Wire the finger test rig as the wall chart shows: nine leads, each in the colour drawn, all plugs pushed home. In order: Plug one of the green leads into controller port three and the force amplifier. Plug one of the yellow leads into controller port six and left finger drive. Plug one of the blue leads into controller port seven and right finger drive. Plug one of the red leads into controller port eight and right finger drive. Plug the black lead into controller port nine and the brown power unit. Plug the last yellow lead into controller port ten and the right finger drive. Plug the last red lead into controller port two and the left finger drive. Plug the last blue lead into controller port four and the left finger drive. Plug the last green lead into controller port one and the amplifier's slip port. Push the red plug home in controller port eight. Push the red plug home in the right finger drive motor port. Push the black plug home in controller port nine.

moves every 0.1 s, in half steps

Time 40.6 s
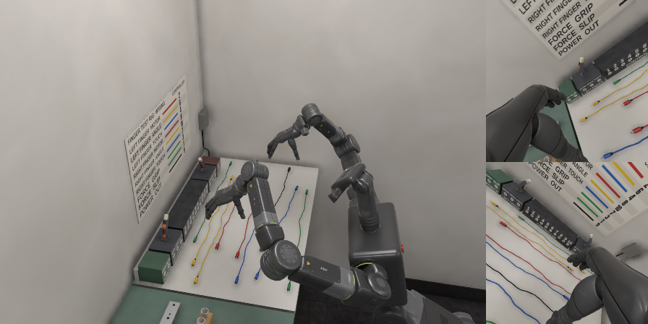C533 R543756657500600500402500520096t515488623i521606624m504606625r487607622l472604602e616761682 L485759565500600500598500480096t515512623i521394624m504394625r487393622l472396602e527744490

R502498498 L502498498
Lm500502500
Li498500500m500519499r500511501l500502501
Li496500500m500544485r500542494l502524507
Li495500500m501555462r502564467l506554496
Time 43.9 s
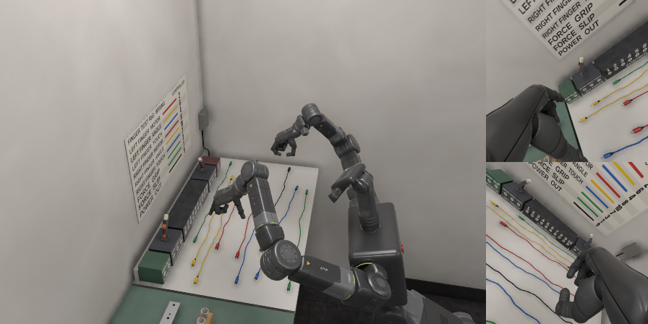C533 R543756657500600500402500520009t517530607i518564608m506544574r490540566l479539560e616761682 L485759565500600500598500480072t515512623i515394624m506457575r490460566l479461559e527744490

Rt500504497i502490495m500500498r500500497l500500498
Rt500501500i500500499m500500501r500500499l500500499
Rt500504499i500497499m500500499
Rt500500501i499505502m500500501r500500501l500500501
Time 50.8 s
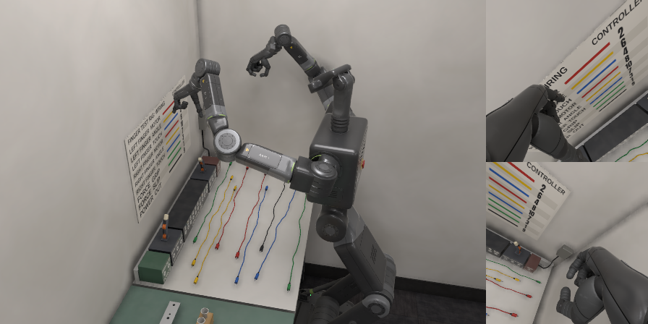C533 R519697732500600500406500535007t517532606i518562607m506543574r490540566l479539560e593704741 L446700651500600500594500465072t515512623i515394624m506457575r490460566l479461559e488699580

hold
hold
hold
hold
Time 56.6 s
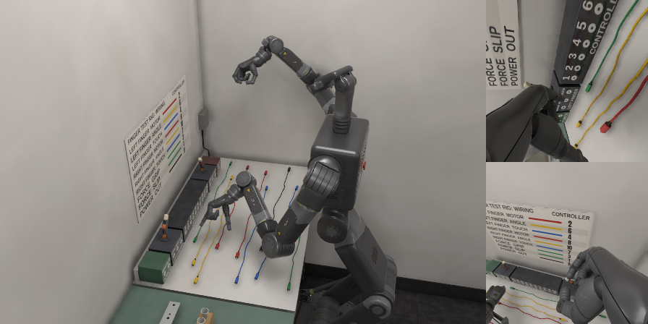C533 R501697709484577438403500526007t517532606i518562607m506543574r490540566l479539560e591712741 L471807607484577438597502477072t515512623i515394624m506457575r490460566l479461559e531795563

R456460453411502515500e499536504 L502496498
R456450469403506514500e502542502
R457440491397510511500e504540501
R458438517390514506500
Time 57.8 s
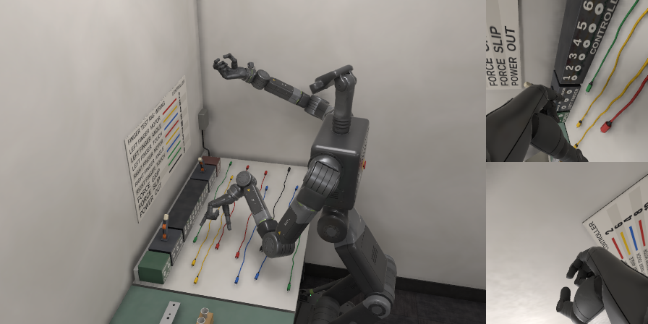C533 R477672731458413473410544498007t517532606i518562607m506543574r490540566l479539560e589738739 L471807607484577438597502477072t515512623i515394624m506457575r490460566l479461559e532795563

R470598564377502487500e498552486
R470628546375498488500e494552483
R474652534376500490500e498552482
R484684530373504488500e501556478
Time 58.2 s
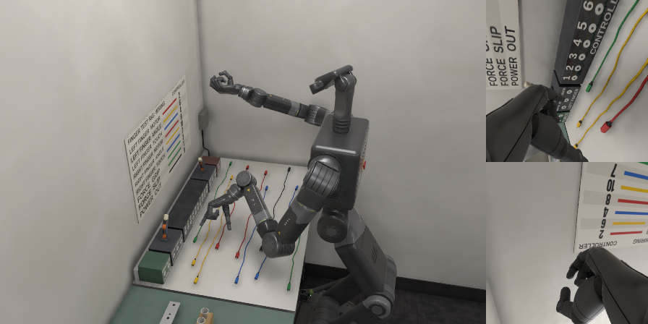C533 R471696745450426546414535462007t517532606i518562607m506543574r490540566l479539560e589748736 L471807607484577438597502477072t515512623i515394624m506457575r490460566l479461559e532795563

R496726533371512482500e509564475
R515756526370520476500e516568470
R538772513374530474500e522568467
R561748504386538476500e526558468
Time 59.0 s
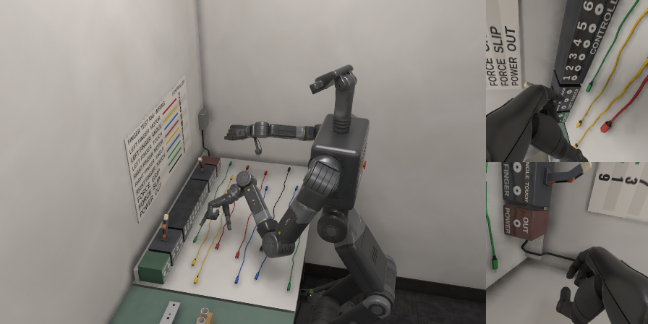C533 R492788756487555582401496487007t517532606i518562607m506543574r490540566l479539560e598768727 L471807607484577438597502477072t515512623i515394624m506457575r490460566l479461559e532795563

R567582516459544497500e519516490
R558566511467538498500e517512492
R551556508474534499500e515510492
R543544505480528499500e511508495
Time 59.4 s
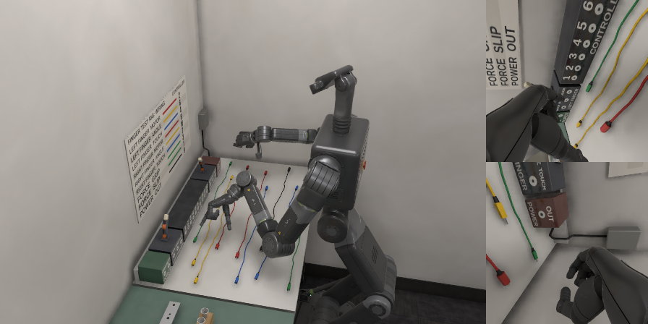C533 R504803758507572569401497514007t517532606i518562607m506543574r490540566l479539560e602771725 L471807607484577438597502477072t515512623i515394624m506457575r490460566l479461559e532795563

R534530502484522500500e509506495
R522520501490516499500e506504497
R512508500
R504502498498504500500
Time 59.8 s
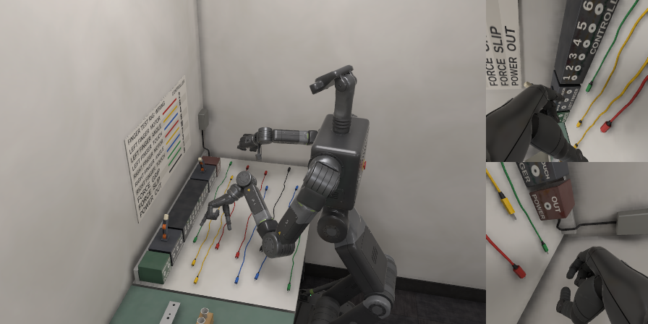C533 R508807758514577563403498523007t517532606i518562607m506543574r490540566l479539560e603772724 L471807607484577438597502477072t515512623i515394624m506457575r490460566l479461559e532795563

hold
R500498498500500500500
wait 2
R500496498 L494504501500500498500
L484512504497500492500
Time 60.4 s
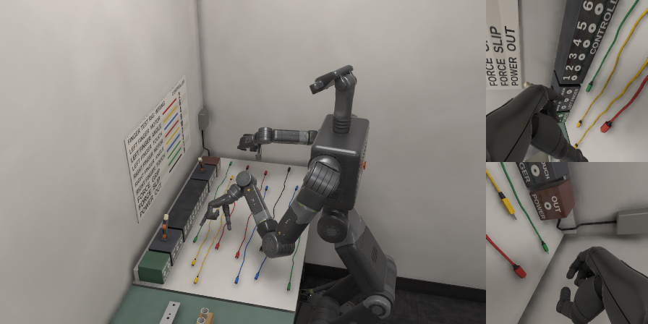C533 R508807758514577563403498523007t517532606i518562607m506543574r490540566l479539560e603772724 L471807607484577438597501477072t515512623i515394624m506457575r490460566l479461559e531795564

L465530513496500482500
L444550521492500473500
L442560522494500472500
L456558516495502476500
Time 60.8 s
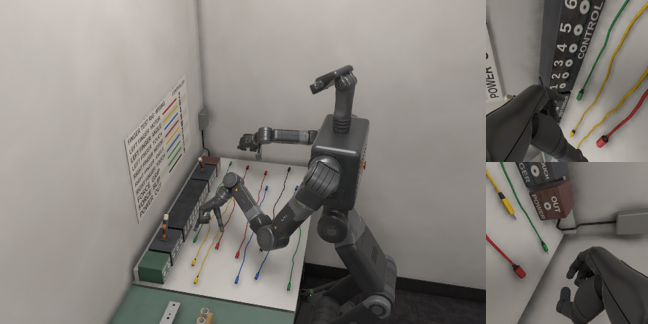C533 R508807758514577563403498523007t517532606i518562607m506543574r490540566l479539560e603772724 L462816611496575434596485477072t515512623i515394624m506457575r490460566l479461559e526791571

L477550507498502486500
L490540501
L500528498
L502518498
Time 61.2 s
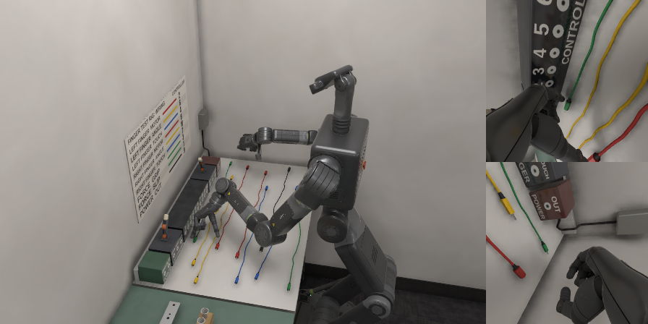C533 R508807758514577563403498523007t517532606i518562607m506543574r490540566l479539560e603772724 L459824612501575433595479477072t515512623i515394624m506457575r490460566l479461559e525790574

hold
hold
hold
L504498498t500496501i500503501
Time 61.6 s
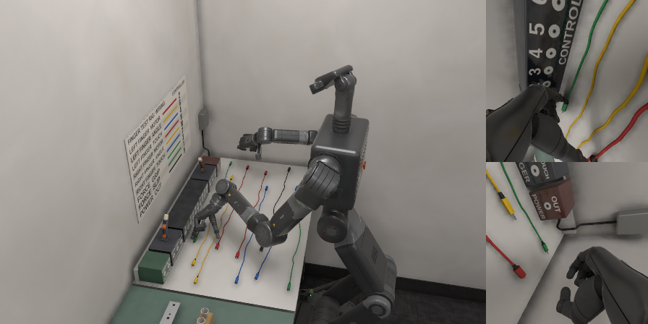C533 R508807758514577563403498523007t517532606i518562607m506543574r490540566l479539560e603772724 L459826612500575434595479477071t515512623i515395624m506457575r490460566l479461559e525790574

R500498498 L505498495t500491502i500509502
R496502499 L513498494t500489501i500511501
R492506499 L519498493t500488500i500512500
R488510500 L525500493t500490496i500511493
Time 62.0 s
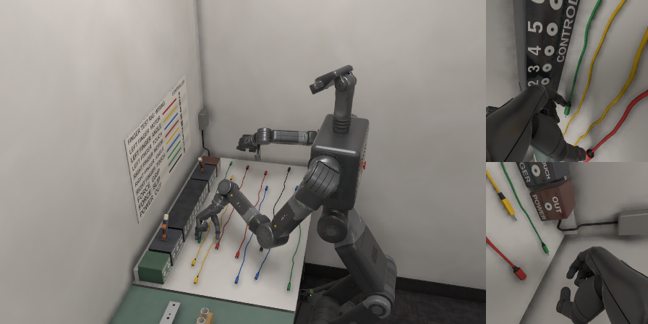C533 R507808759514577563403498523007t517532606i518562607m506543574r490540566l479539560e602772724 L462825612500575434595479477051t515498624i516409625m506457575r490460566l479461559e527791573

R486512502 L525500491t500490490i500513486
R486512502 L523498491t500488483i500512483
R486512502 L521498493i501510489
R486512502 L513496494t501489491i502510495
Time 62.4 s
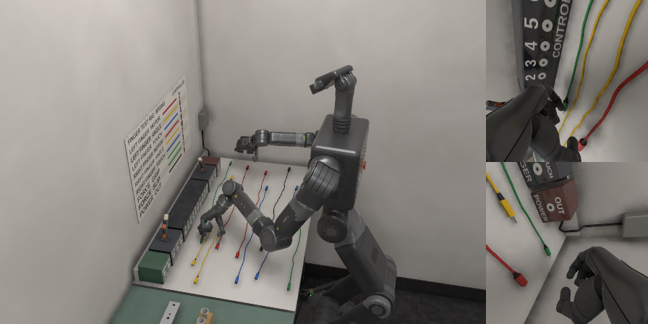C533 R504811759514577563403498523007t517532606i518562607m506543574r490540566l479539560e599774722 L466826611500575434595479477029t516485608i516425608m506457575r490460566l479461559e530793571

R486514502500502500500 L506492497t501489497i501510499
R486512502 L502482498t501489499i501511500
R486512502 L502470498t501491499i500505500
R486512502 L500466498500500502500t501494500i501505500
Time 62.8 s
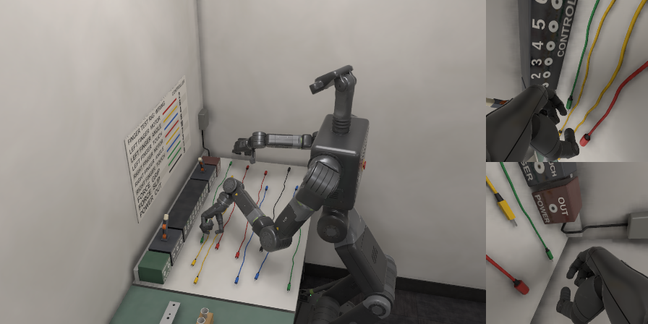C533 R501814760515577562403499524007t517532606i518562607m506543574r490540566l479539560e596775721 L466822610500575434595479477011t517472606i517435608m506457574r490460566l479461559e530793570

R486512500 L496470497501500504500t501496500
R486512502 L492482497501500508500t499504500i500503499
R486512502 L486494498504500512500t500496497i501510496m501500497r500500498l500499498
R486514502 L484504498504500514500t500499500i500501500m501500500r500500499l500500501
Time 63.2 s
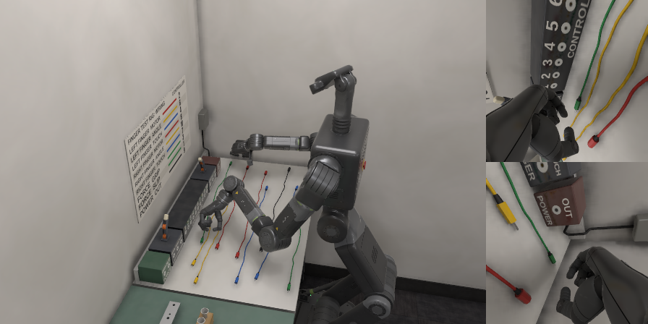C533 R498817761515577562403499524007t517532606i518562607m506543574r490540566l479539560e593776719 L464819610495576435596486477006t517470605i519441606m506457573r490460565l479461558e529793570

R484512502 L483506496504500514500t501496499i501504499m500500499l500499500
R486512500 L483508496504500516500t500500501i499495502m500500502r500500501l500500501
R486512502 L482508498504500516500
R488510502502502500500 L484508498504500514500
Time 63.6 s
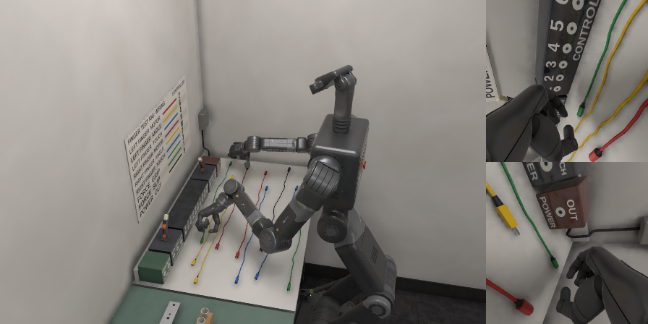C533 R495821762515577562403499524007t517532606i518562607m506543574r490540566l479539560e589777718 L460821610488576436597496476006t518469606i518438608m507457574r490460566l479461559e529793568

R490506501 L485506496504500512500
R494504499 L489504495503500510500
R498502498
hold
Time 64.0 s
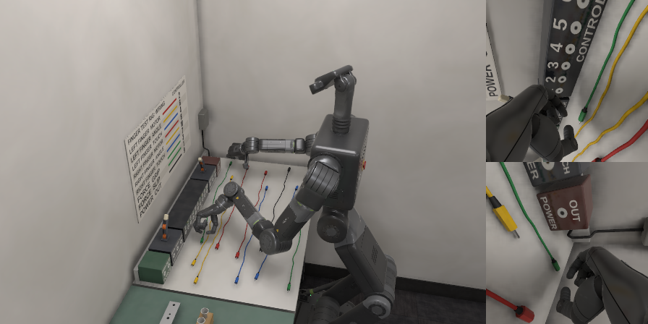C533 R494822762515576563403499525007t517532606i518562607m506543574r490540566l479539560e587778717 L458822610484576438597501476006t517469606i518437608m507457575r490460566l479461559e529793567

L502498498500500502500
hold
hold
R498498498 L498506500500496500500
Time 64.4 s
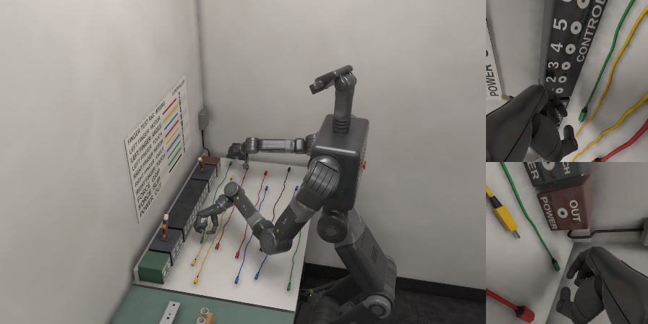C533 R494822762515576563403499525007t517532606i518562607m506543574r490540566l479539560e587778717 L458822610483576438597502477006t517469606i518437608m507457575r490460566l479461559e530794567

R492502501 L494516501500490500500
R478508503 L488532504500484500500
R468514504500498500500 L486544504500482500500
R462518505 L486536504500486500500
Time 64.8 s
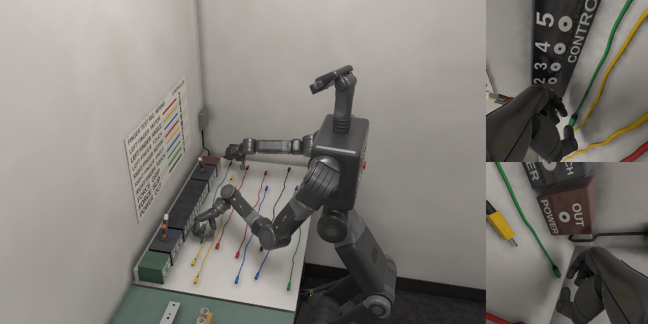C533 R489824763515576563403499524007t517532606i518562607m506543574r490540566l479539560e583778715 L456829611490576436599502487007t517469606i518437608m507457575r490460566l479461559e529792572

R467522506 L490520501
R476526503 L490506499
R488526500 L492502497
R498522498 L494502499
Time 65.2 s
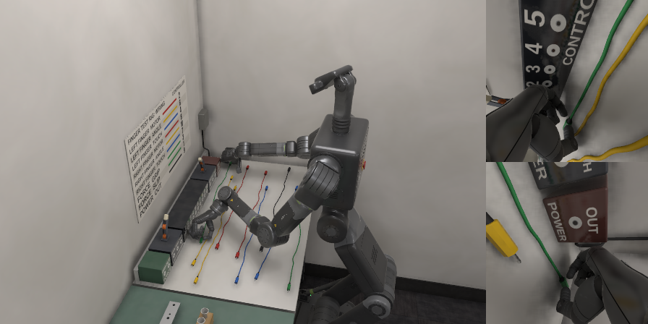C533 R484830764515576563403499524007t517532606i518562607m506543574r490540566l479539560e576778712 L454831611491576436599502489007t517469606i518437608m507457575r490460566l479461559e528791574

R499512496 L498506498
R502504498
hold
hold
R500498498
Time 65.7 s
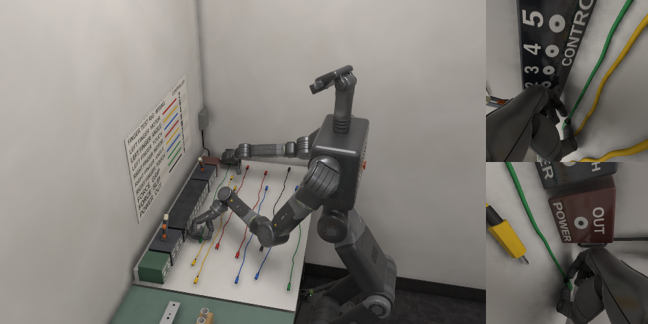C533 R484831764515576563403499524007t517532606i518562607m506543574r490540566l479539560e576778711 L453831611491576436599502488006t517469606i518437608m507457575r490460566l479461559e527791574

Rt500502500i500498500 Lt501498500i500502500
Rt500505500i500496500 Lt501495500i501505500
Ri500496500
Ri501495500 Li501505500
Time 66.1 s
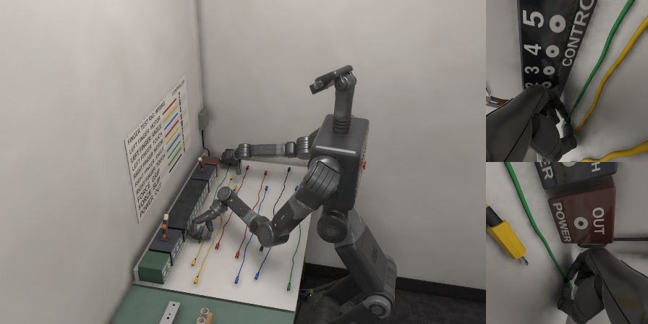C533 R484831764515576563403499524001t517535606i518560608m506543574r490540566l479539560e576778711 L453831611491576436599502488001t517465606i519441608m507457575r490460566l479461559e527791574

R502500500t500497500i500500501 Lt500501500i500502500
Rt501504497i501493497m500500499r500500499l500500499 Lt501495497i501507497m500500498r500500499l500500499
Rt502513492i502487492m500500497r500500497l501500497 Lt502486492i503514492m500500497r500500497l500500497
R502500498t503519489i504482488 Lt503480488i504519488m500500497l501500497
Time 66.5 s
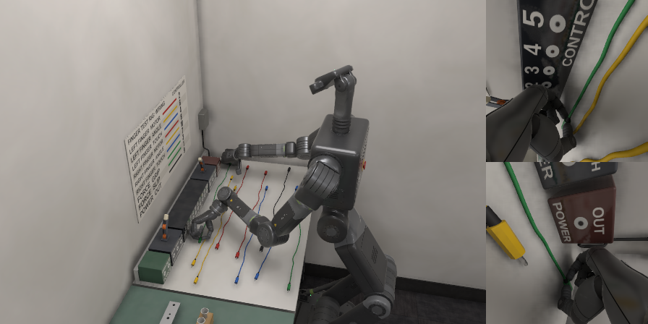C533 R484831764514576563403498524001t517535606i518558607m506543572r490540564l479539558e576778711 L453831611491576436599502488001t517465606i518442607m507457572r490460564l478461557e527791575

Rm500500497r500500497 Lm500500497r500500497
Rt503520488i504481488m500500497r500500497l501500498 Lt503480487i504520487m500500497r500500497l501499498
Rm500500497l500500498 Lt503479487m500500497l501499498
Ri504481487m500500497r500500497l500500498 Lm500500497r500500497l500500498
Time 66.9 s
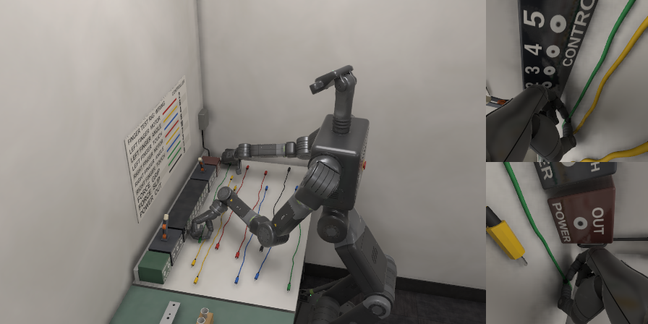C533 R484831764514576563403498524000t517536606i519558608m506543568r490540561l479539555e576778711 L453831611491576436599502488000t517465606i519442608m507457569r490460561l479460555e527791575

R502500498m500500497r500500497l500500498 Li504520486m500500497r500500497l500500498
R502496498 L504502498
R502488498m500500497r500501498l500501498 L504496498m500500497r500499498l500499498
R506470497t503518489i504482488r500501498l500501498 L505482495e495498493
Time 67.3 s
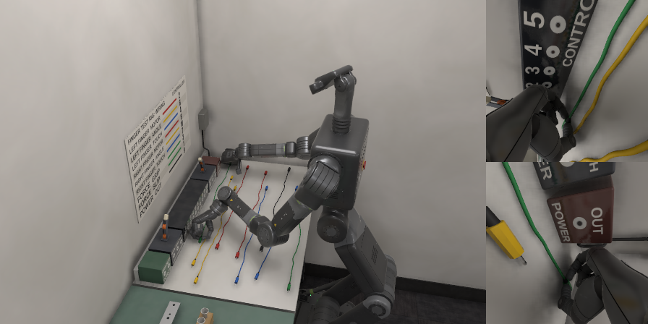C533 R484831764515576563403499524000t517536606i519558608m506543565r490540559l479540553e576778712 L453831612491576436599502488000t517465607i519443608m507457566r490460558l479460553e527791575

R512450496t502514492i503486491m500500497l500501498 L507468493t503480487i504519487m500499497r500499498l500499498
R525442491t501509495i502490494m500501498r500501498l500501498 L516454486500506500500t502484491i503515491
R534446482500498500500i502491495 L525452477500512498500t502489494i502511494m500499498r500499498l500499498
R537458461500490498500t500511493i502489493m500502499r499501499l500501499 L522454465498520496500t502490494m500499499l500499499
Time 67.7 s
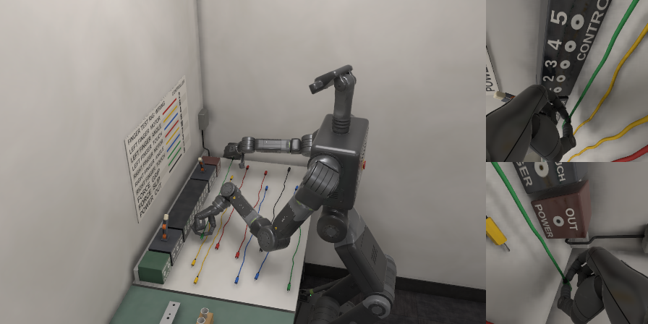C533 R489820762514576563403498523001t518535606i519558608m506544562r491541556l478541551e582777715 L457822609488576436599501483001t517465607i518443608m507456563r490459556l478458550e528792570

R531472440500484498500t501513492i502487492m500501500r499502500 L511462458496526497500t502488493i502512493r499498499
R516488417497476494500t501515491i503485491 L498476456496532497500t502485491i503514491
R498494405495470489500t502517490i503484489e517498508 L490488457495534495500t501489494i502510494
R483496401492468485500t502518488i501482487e495494505 L486496457495534495500
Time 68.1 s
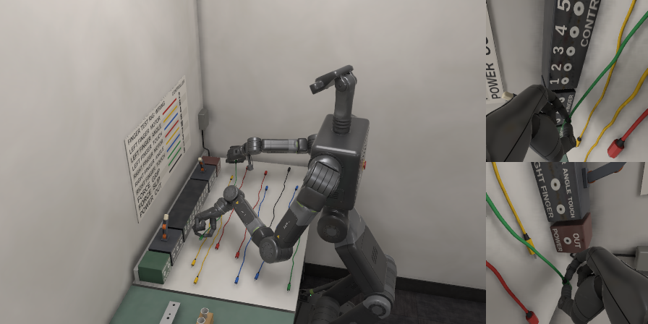C533 R491818745506577563400504506001t517536606i520558608m506545562r490543556l478542550e590778717 L456818600476575438592497462001t517465607i518443608m507455562r490457555l478458550e529794556

R475498402490468481500t503519488i502481486 L486498457495534495500
R469498403487468479500 L486498457496534497500
R469496403485468480500t503518489i503483488r500500499 L486500457496534497500
R470494405483468480500t502514492i502486491r500501499 L486500457496532497500
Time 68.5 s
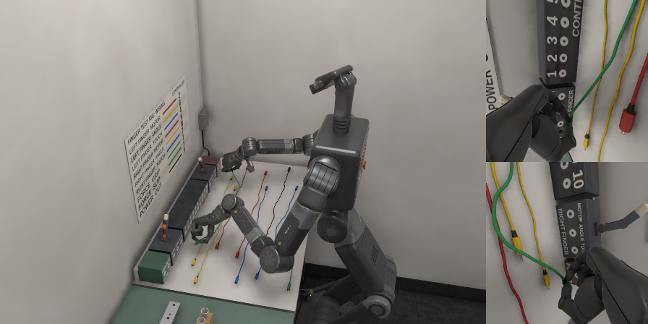C533 R485818726504582558403517483001t517536606i519558608m506545562r490543556l478542550e584777716 L453818593464573442581493441001t517465607i518443608m507455562r490457555l478458550e529792541

R472496405483468480500t502511494i501489493 L488498457495532495500
R472496405484468482500t502512493i501488492 L488498457495534495500
R472496405484468484500t502511494i502489493 L486498457496534497500i502511493l500500501
R472496407483470490500t502510494i502490493 L486500457498534496500i502510494
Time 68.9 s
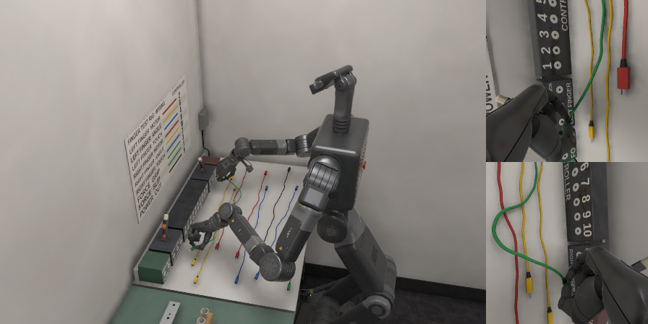C533 R479818707502587549412525460001t517535606i519558608m506545562r490544555l478542550e574776713 L450818585454572449565489425001t517465607i518443608m507455562r490457555l478458551e528787527

R472496409483470494500t502509495i502491494 L488498457497534494500t502487493i503512493
R474498407486470500500 L488498457495534495500t501490494i502510494
R474496407488470504500 L488498457496534497500t501489494i500511493
R476498404491470509500 L486498457496534497500t502488493i498513491
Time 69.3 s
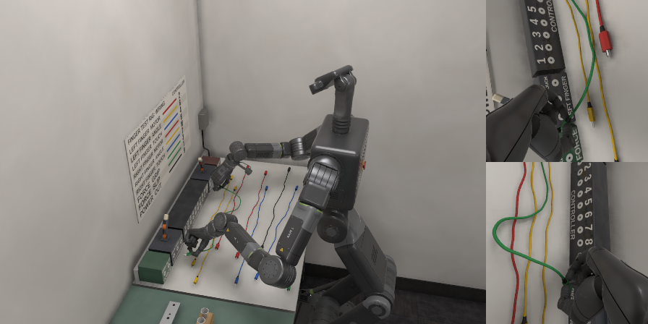C533 R474818688493591541423521440002t518535606i519557608m506545562r490544555l478542550e568777708 L447818576445573459545484412001t516465606i518443608m507455562r490457556l478458551e527778512

R476498408492470515500t501510494i502490494 L486498457495534495500t503490495i502510494l501500500
R478498406494468519500t501510495i501491495 L486498457495534495500t502488494i502511493
R478500408497468521500i501490494 L486498457497532494500t502486492i503513492
R478500406499468522500t501509495i501491494 L487496459498532496500t502488494i503511494
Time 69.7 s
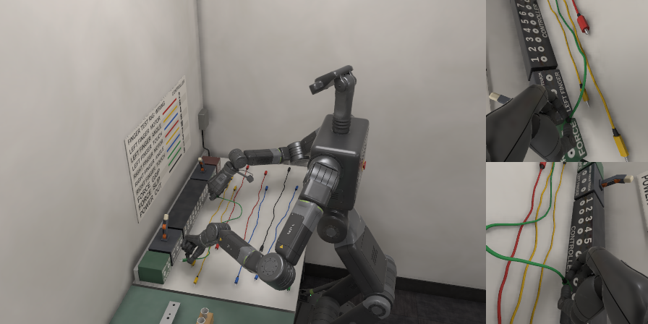C533 R468818669473590534436510424002t517535606i518557608m506545562r490544555l478542550e565779702 L443818568439574470523480405001t517465607i518443608m507455562r490457556l478458551e525766501

R476500406499468524500i502491495 L487498459496534497500t501489494i502511494
R476498408501468524500t501512494i502489494 L487498459496534497500i502510494
R476500408503468524500t502514493i503488492 L486496457495534495500t502488493i500512492
R476500408503468522500t502513493 L486496457495534495500t503488494i502512493
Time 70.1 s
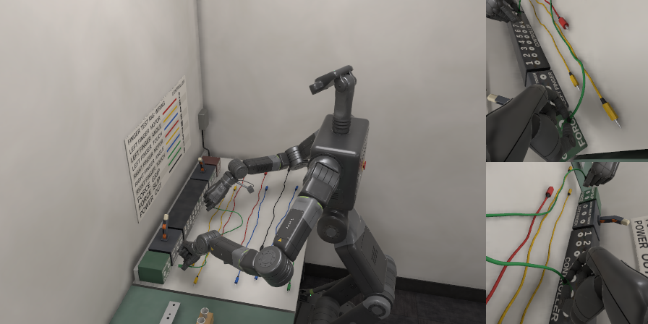C533 R462818650453584527453502412002t517535606i518558608m506545562r490544555l478542550e563782696 L440819560436574482500477403001t517465606i519443609m507455562r490457556l478458551e522754495

R476500410502468518500t501510495i502490494 L484500458495534495500i501512492
R473502413502468514500i502491494 L479506464496530497500
R469506419501470510500t501509495 L478510473498526496500t501490494i501510493
R468512442501478506500t501511493i502489493 L480514484498518498500i499510494
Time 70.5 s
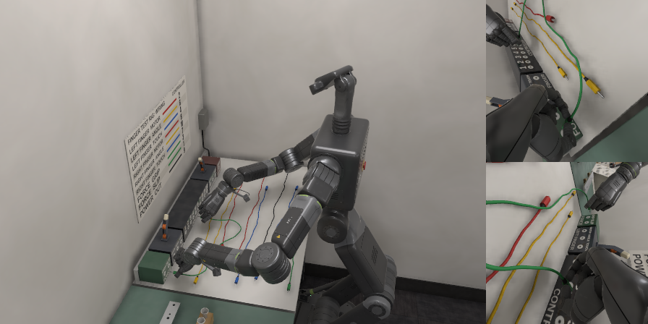C533 R455819632441579517472500404002t517535606i518557608m506545562r490544555l478542550e556780689 L436820553435576493480474405001t517465607i519443608m507455562r490457556l478458551e520749494

R473516465500486502500t502514492i503487492 L483512496500510498500
R482514488t502516491i503486491 L490510503t502489494
R492508497498496500500t501512493i502489493 L496504502500502500500
R498502502t501509495i502491495
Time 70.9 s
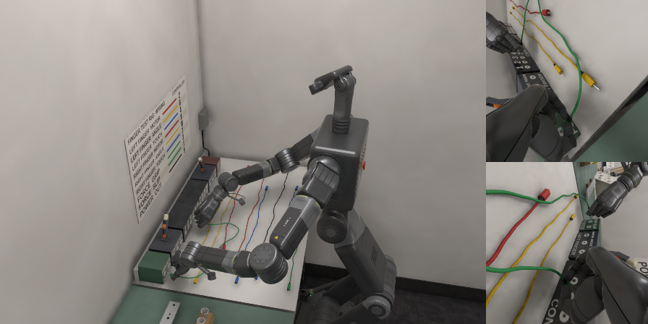C533 R452822629440579514477500403002t517535606i518557608m506545562r490544555l478542550e551778685 L433823553435576495477475406001t518466607i518443608m507455562r490457556l478458551e518752496

hold
hold
hold
hold
R502498504 L502496504
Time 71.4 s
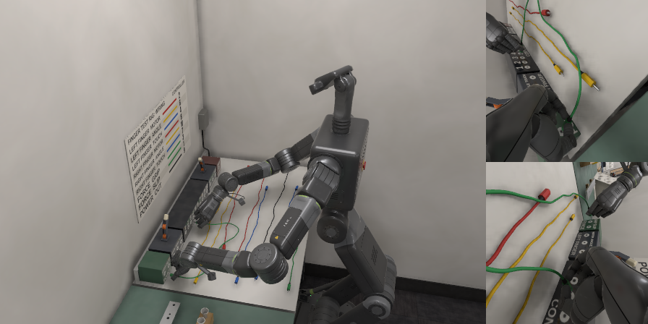C533 R452822629440579514477500403002t517535606i519557608m506545562r490544555l478542550e551778685 L434823553435576495477475406001t518466607i518443608m507455562r490457556l478458551e518752496

R503498506
hold
hold
hold
